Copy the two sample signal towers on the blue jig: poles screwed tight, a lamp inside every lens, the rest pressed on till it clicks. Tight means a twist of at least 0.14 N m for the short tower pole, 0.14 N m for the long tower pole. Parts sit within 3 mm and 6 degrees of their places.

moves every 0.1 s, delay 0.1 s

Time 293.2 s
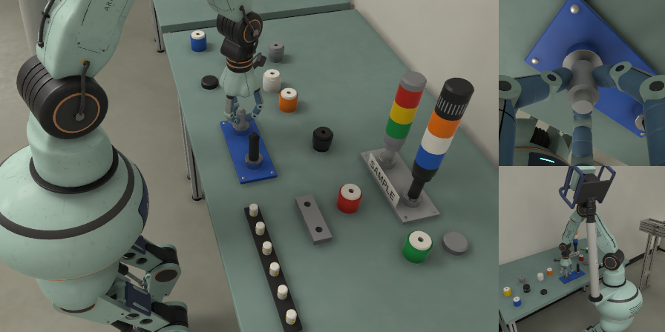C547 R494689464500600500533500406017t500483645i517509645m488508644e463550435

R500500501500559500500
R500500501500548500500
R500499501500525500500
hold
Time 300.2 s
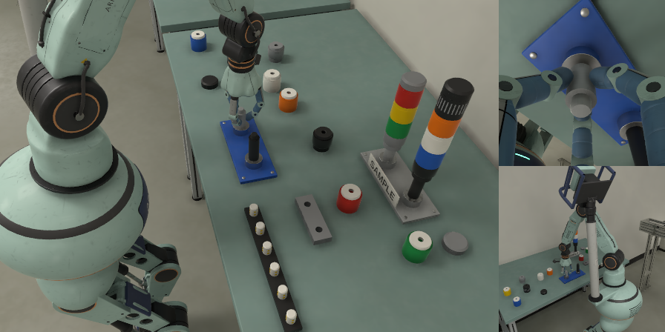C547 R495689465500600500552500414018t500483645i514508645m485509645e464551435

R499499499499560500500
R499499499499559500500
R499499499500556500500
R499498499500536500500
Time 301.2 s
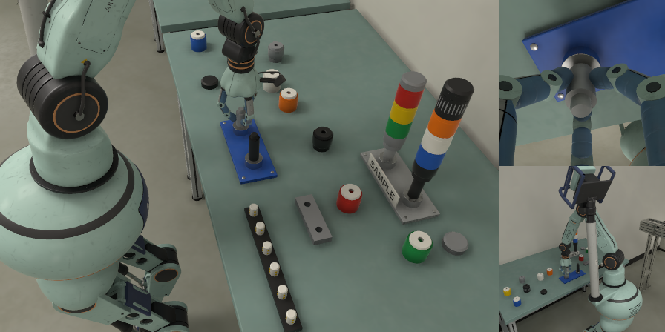C547 R495689464500600500445500417018t500483645i514508645m485509645e464551435

R499498499500494500500t500497500i502501500m498501500
R499499500500475500500t500496499i504502499m496502499
R500500500500454500500t500494499i507505500m494504500
R500500500500443500500t500493500i508505501
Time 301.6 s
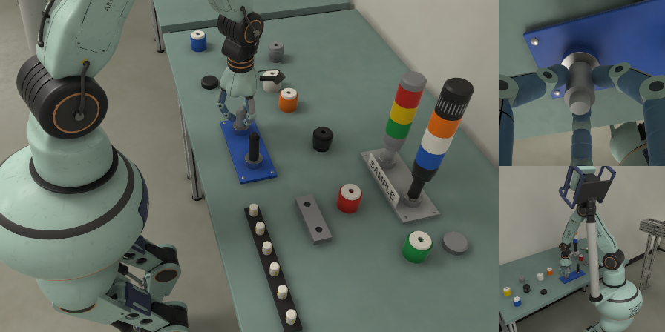C547 R494689464500600500460500409024t500478646i517509645m483510646e463550435

R500500500500441500500t500496501i505504501
R500500500500441500500i502501501m498501501
R500500500500441500500
R500500500500440500500
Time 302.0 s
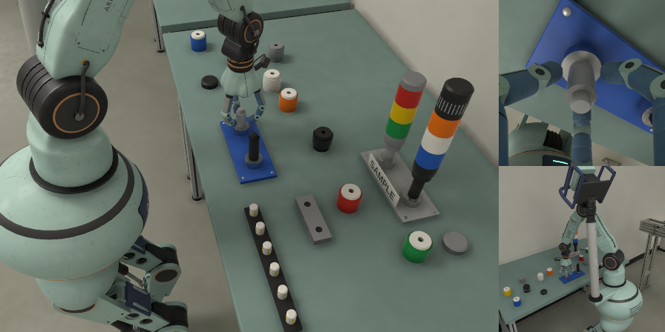C547 R494689464500600500544500410038t500473646i523513646m477513646e463550435

R500501501500441500500
R500501501500441500500
R500500500500441501500
R500500500500441501500
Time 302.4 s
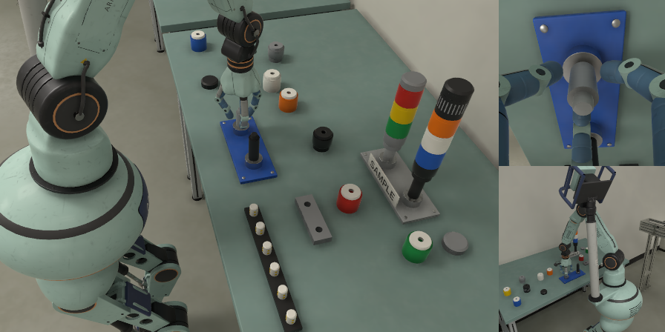C547 R494689464500600500598500478038t500473646i523513646m477513647e463550435

R501500500500441500500
R501500500500440500500
R501500500500441500500
R500500500500441500500
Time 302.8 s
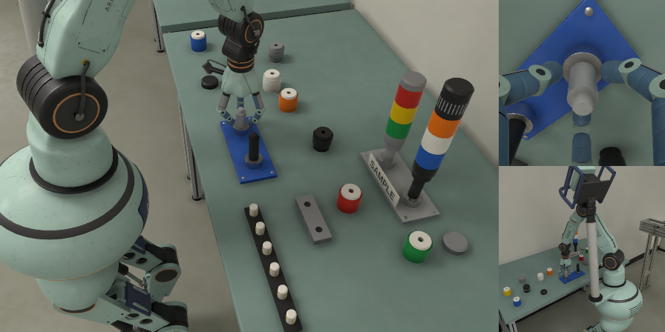C547 R494689464500600500578500563038t500473646i523513646m477513647e464550435

R500500500500441500500
R500500500500440500500
R500500500500441500500
R499500500500441500500
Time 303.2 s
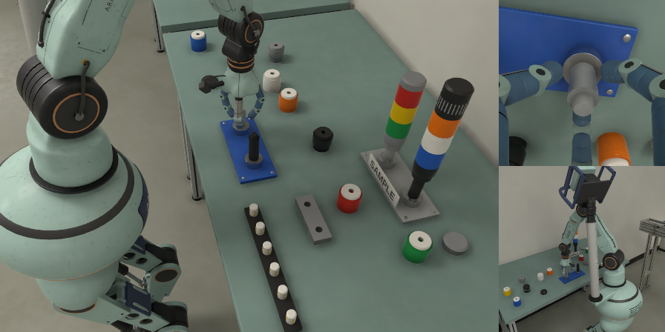C547 R495689464500600500500500600038t500473646i523513646m477513647e464550435

R500500500500440500500
R500500500500440500500
R500500500500441500500
R500499500500441500500
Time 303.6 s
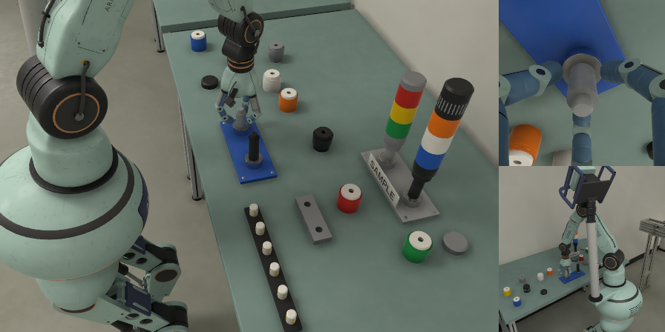C547 R494689464500600500422500563038t500473646i523513646m477513647e464550435

R500499500500441500500
R500500500500441500500
R500500500500445500500
R500500500500466500500
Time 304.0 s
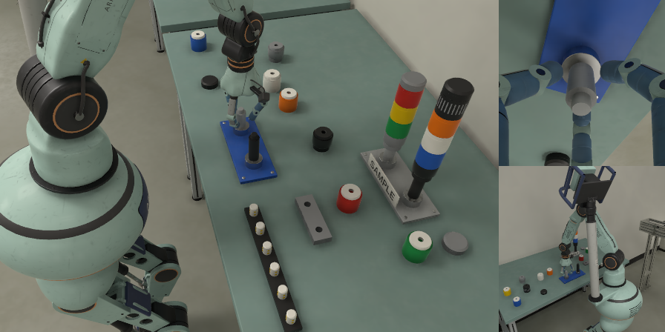C547 R494689464500600500402500478038t500473646i523513646m477513647e464550435

R500500500500487500500
hold
hold
Rt500505500i495498500m505497500
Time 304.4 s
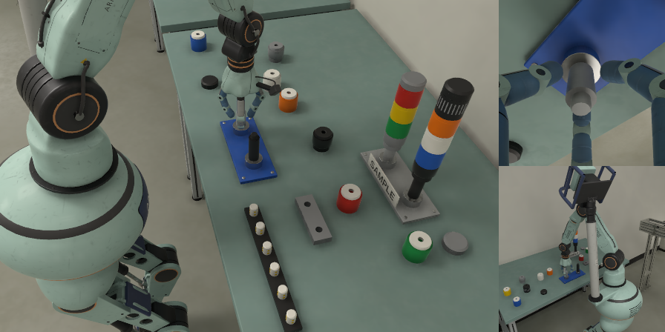C547 R494689464500600500414500450038t500473646i523513646m477513647e464550435

Rt500511500i490495500m511494500
Rt500511500i490494500m511494500
Rt500504500i497498500m503499499
Rt500508495i489494493m512493492
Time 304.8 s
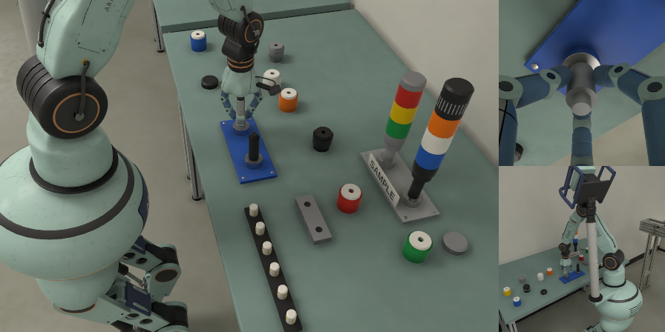C547 R494689464500600500414500450022t500481647i516509647m484510648e463550435

R500500499t500518489i477487484m524486483
R500500499500504500500t500522487i474485480m528483479
R500499500500525500500i475486482m527484480
R500499500500547500500i476486483m527484481
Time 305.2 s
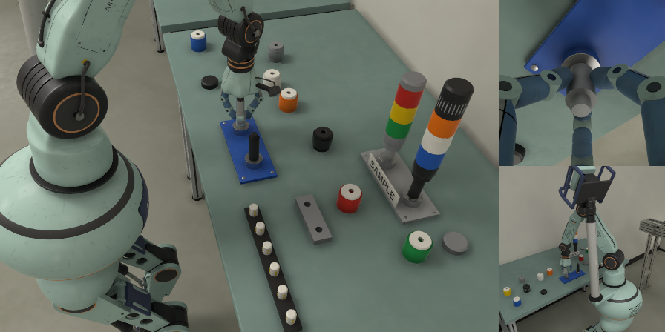C547 R494689464500600500410500456018t500482645i514508645m485509646e464551435

R500499500500557500500t500522487i474485481m528483479
R500499500500560500500t500525485i471483477m531480475
R500499500500560500500t500527482i468482473m534479471
R500499500500560500500t500528481i466481471m535478469
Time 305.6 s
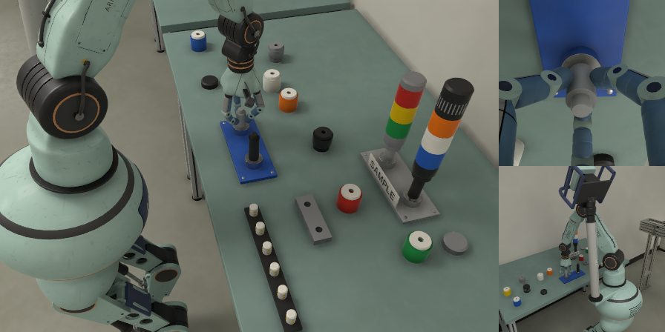C547 R494689464500600500408500539018t500483645i514508645m485509646e464551435

R500499500500559500500
R500499500499559500500t500528482
R500498500499559500500
R500498500500560500500
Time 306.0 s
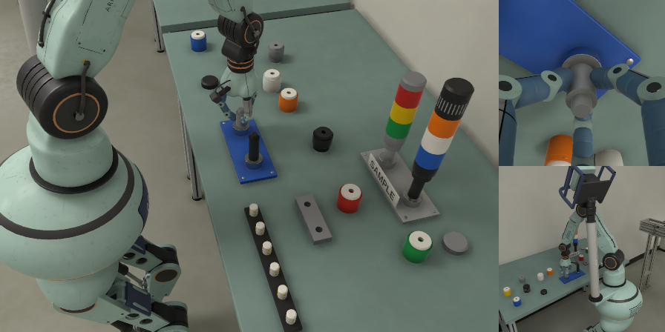C547 R494689465500600500473500596018t500483645i514508645m486510645e464551436

R500499500500559500500
R500499499500559500500
R500498499500560500500
R500498499500560500500m534476469
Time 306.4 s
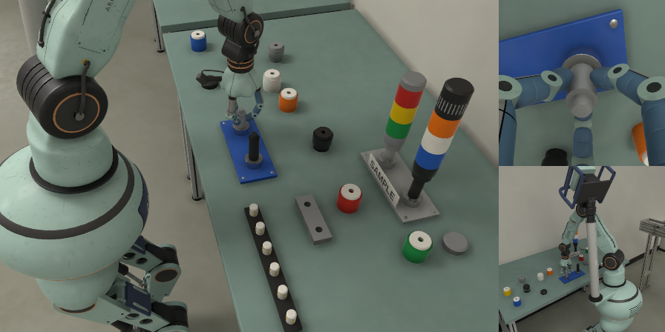C547 R494689465500600500558500581018t500483645i514508645m486510645e464551436

R500499499500559500500
R500499499500560500500
R500499499500560500500
R500499498500559500500
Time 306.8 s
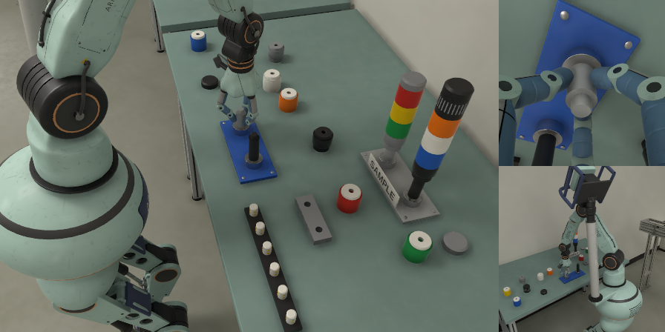C547 R494690465500600500600500505018t500483645i514508645m486509645e464551436

R500499498500560500500
R499499498500559500500
R499499499500560500500
R499499499500560500500
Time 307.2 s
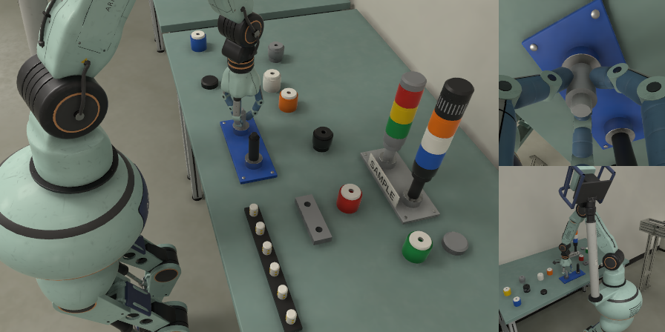C547 R495690465500600500566500425018t500483645i514508645m486509645e464551436

R499499499500559500500
R499499500500559500500
R499498500500559500500
R499498499500555500500
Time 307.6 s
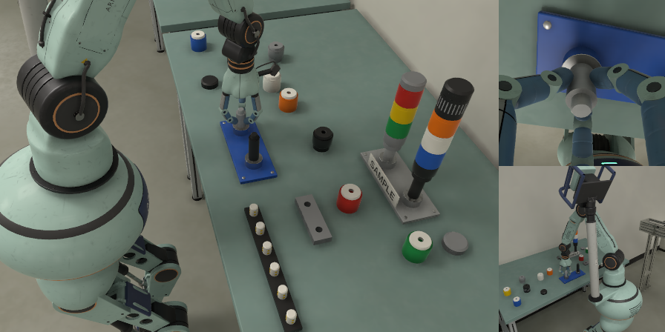C547 R494690465500600500483500402018t500483645i514508645m486509645e464551436

R499498499500534500500
R499498500500512500500
Ri466482472m533476469
R499498500500500500500
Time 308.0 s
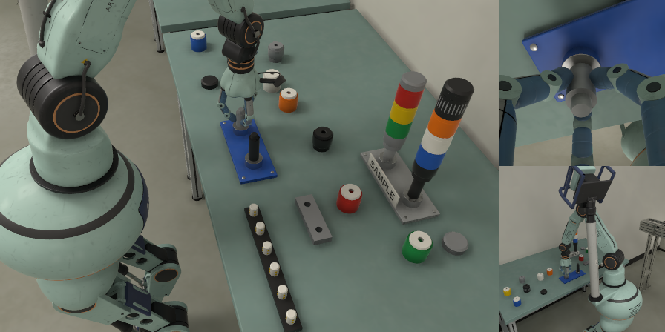C547 R494690464500600500444500417018t500483645i514508645m486509645e464551436

Rt500522487i473486480m527481479
Rt500508497i490495495m510493495
R499499500500499500500t500499500i501500500m499501500
Rt500497500i502501500m498502500
R500500500500495500500t500496500i504502500m496502500
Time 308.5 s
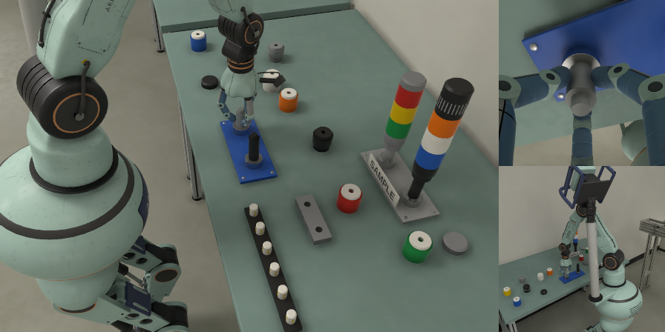C547 R494689464500600500444500417022t500481646i516509646m484510646e464551435

R500500500500478500500t500493500i506504500m493504500
R500500500500459500500t500493501i507504501
R500500500500450500500t500496501i504503501m496502501
R500500500500448500500
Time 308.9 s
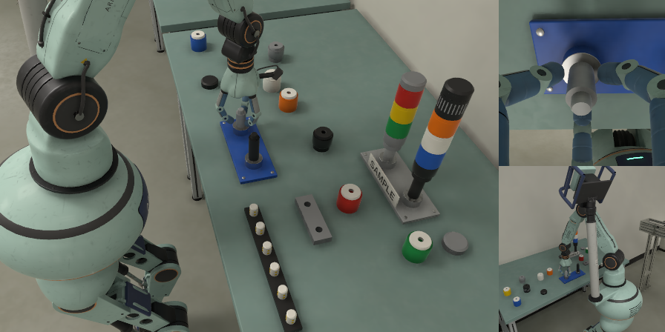C547 R494689464500600500483500401036t500473646i522512646m478513646e464551436

R500500500500448500500
R499500500500448500500
R499500500500448500500i501500500
R500500500500448501500
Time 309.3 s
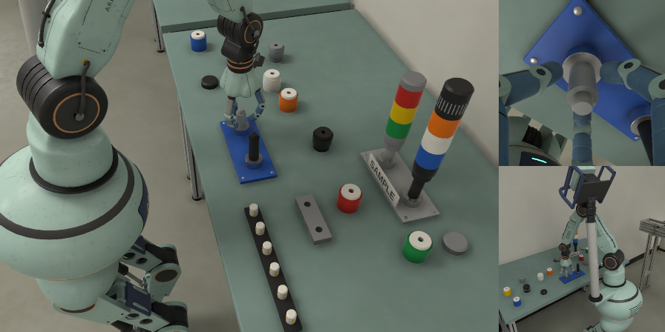C547 R494689464500600500558500418038t500473647i523513646m477514647e464551436

R500500500500448501500
R500500500500448500500
R500500500500448500500
R500500500500451500500
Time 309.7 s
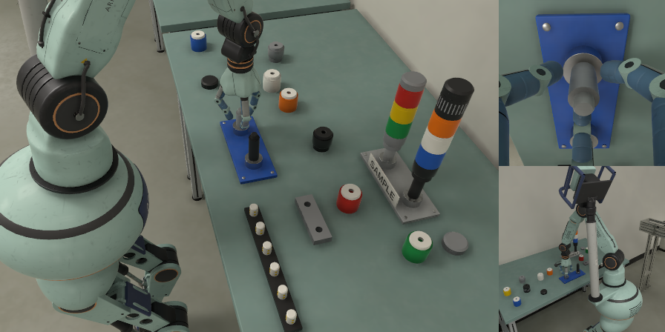C547 R494689464500600500599500483038t500473647i524513646m477514647e464551436

R500500500500470500500
R500500500500489500500
hold
hold
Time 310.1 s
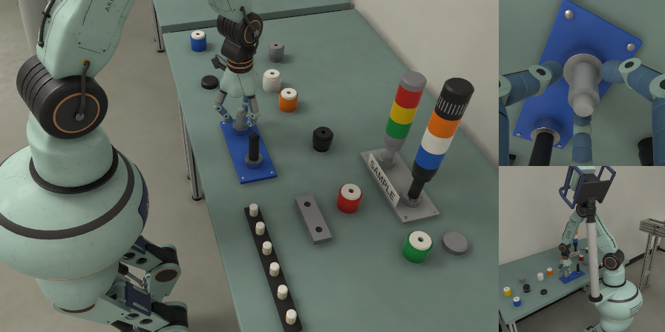C547 R494689464500600500598500521038t500473647i524513646m477514647e464551436

Rt500506500i495498500m506496500
Rt500512500i490495500m511493500
Rt500512500i490495500m511493500
Rt500505500i491495500m506497499
Rt500501499i498499499m504498498
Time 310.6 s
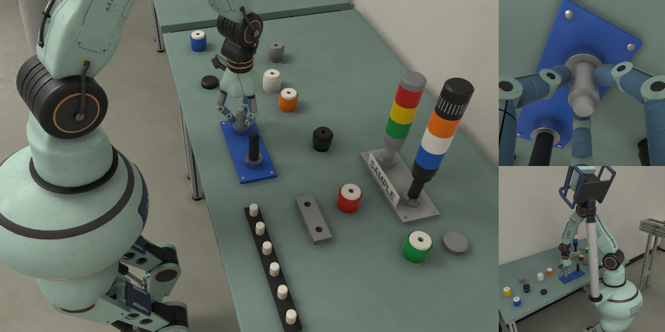C547 R494689464500600500598500520022t500482647i517510647m484509648e464551436

Rt500513493i483490490m519489489
Rt500524486i471483478m531482477
Rt500528483i467481473m536480471
R500499500500503500500
